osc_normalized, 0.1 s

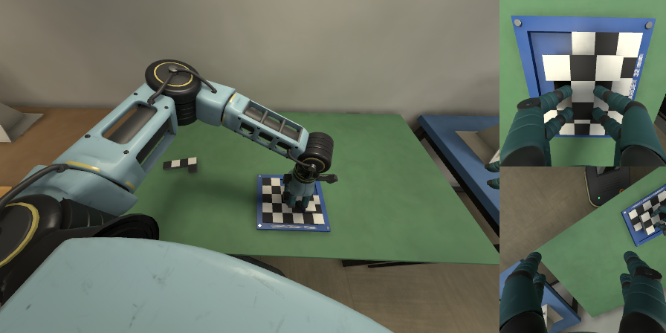R 373 -364 323, 0 1 -100, 22 97 1, 112, tips 19 -66 131, 19 66 131, -19 66 131, -19 -66 131. L 374 -29 51, 0 0 -100, -94 -33 0, 27, tips 19 22 130, 19 -21 130, -19 -21 130, -19 22 131. Base. Head 21 56. Camera 119 23 550, 52 20 -83, 35 -94 0

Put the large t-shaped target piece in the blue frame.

[0.000, 0.000, 0.000, 0.000, 0.000, 0.000, -1.00, 0.000, 0.000, 0.000, 0.000, 0.000, 0.000, 0.000, 0.000, 0.000, 0.000, 0.000, 0.000, -0.003, 0.009, -0.007, 0.000, 0.000, 0.000, 0.79, 0.000, 0.000, 0.000, 0.000, 0.000, 0.000, 0.000, 0.000, 0.000, 0.000, 0.000, 0.000, 0.000, 0.000, 0.000, 0.000, 0.000]
